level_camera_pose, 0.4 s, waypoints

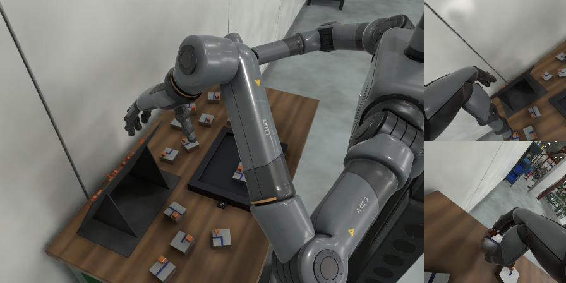R 89 770 1162, 0 100 0, 37 0 93, 41, tips 15 17 123, 26 74 125, 6 75 125, -13 40 60. L -101 460 504, 0 100 0, 91 0 -41, 96, tips 17 13 122, 29 -106 123, 6 -107 125, -18 -107 121. Base. Camera 836, -1 70 71, 100 1 0
R522693541500600500537500593041t500500500i500500500m500500500r500500500 L475615376500600500591500459096t500500500i500500500m500500500r500500500 B500500500

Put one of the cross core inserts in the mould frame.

R520686521501600500489500599026t505541486i498478495m500480493r500501497
